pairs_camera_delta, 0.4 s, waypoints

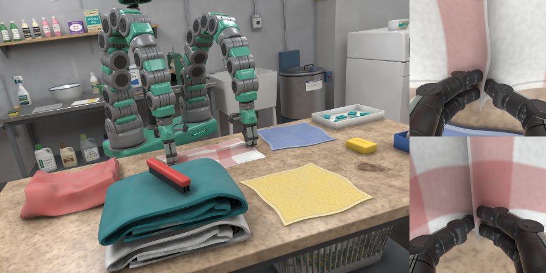R -127 92 1179, 12 94 31, 25 28 -93, 0, tips 0 -10 145, 12 6 146, -12 7 146. L 181 31 1244, 12 94 32, -26 -28 93, 0, tips 0 14 144, 12 -2 145, -12 -3 145. Camera 474, -12 -94 -33

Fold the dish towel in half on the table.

R: position x=-9 y=-44 z=-1 rotation rx=-0.2 ry=+0.0 rz=+0.0 thumb thumb_x=+0 thumb_y=+23 thumb_z=-13 index index_x=+0 index_y=-16 index_z=-8 middle middle_x=+0 middle_y=-16 middle_z=-8 | L: position x=-9 y=-45 z=+1 rotation rx=+0.2 ry=+0.0 rz=+0.0 thumb thumb_x=+0 thumb_y=-20 thumb_z=-10 index index_x=+0 index_y=+15 index_z=-8 middle middle_x=+0 middle_y=+15 middle_z=-8
